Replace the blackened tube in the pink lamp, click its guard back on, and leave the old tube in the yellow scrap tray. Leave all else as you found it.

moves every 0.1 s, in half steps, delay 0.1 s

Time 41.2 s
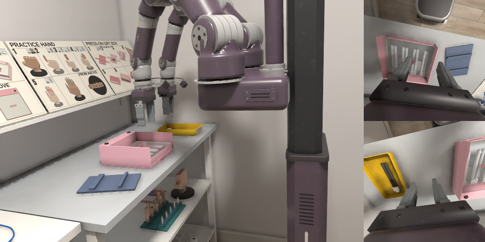C512 R481571617493600503462500407040e511455589 L463565544499600500462499408066e488454507

done
